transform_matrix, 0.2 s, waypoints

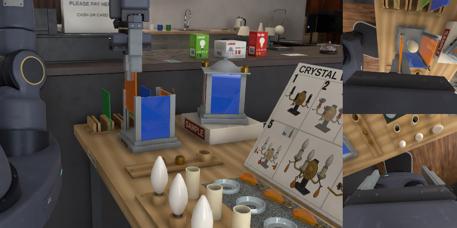R 344 -55 294, 0 0 -100, 0 -100 0, 110. L 342 305 206, 0 0 -100, 96 29 0, 4. Base. Camera 321 -772 382, 13 96 -26, 99 -12 2
right matrix: 1.000 -0.001 -0.002 0.344 -0.001 -1.000 0.000 -0.055 -0.002 0.000 -1.000 0.294; gripper: 0.110
left matrix: -0.289 0.957 0.000 0.342 0.957 0.289 0.003 0.305 0.003 0.001 -1.000 0.206; gripper: 0.004
base: 0.000 0.000 0.000

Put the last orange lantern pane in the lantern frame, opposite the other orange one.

right matrix: 1.000 -0.001 -0.001 0.344 -0.001 -1.000 -0.001 -0.055 -0.001 0.001 -1.000 0.294
left matrix: -0.289 0.957 0.003 0.343 0.957 0.289 0.004 0.305 0.003 0.004 -1.000 0.165; gripper: 0.000
